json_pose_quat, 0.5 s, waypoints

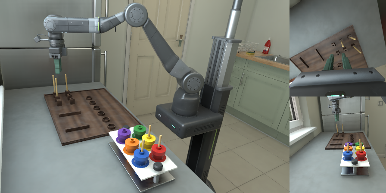R 665 -298 189, 0 0 -100, -36 -93 0, 26. Base. Camera 836 800 523, -49 -78 -39, -86 50 9
{"arm": {"position": [0.665, -0.298, 0.189], "rotation": [0.001, -0.983, 0.185, 0.002], "gripper": 0.026}, "base": [0.000, 0.000, 0.000]}

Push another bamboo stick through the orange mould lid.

{"arm": {"position": [0.676, -0.329, 0.167], "rotation": [-0.002, -0.983, 0.183, -0.001]}}
